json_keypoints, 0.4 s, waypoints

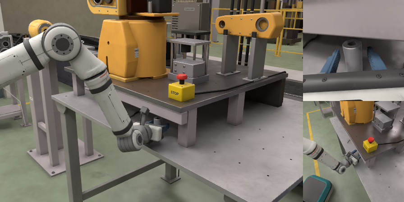R 458 -597 45, 92 -38 -12, -39 -92 0, 58. Camera -626 -640 505, 95 6 -32, 7 -100 0
{"arm": {"points": [348.4, -550.6, 59.5, 473.3, -560.8, 44.8, 443.1, -632.7, 44.8]}}

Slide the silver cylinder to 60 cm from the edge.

{"arm": {"points": [348.5, -550.6, 59.2, 466.4, -577.4, 44.5, 450.2, -616.1, 44.6]}}
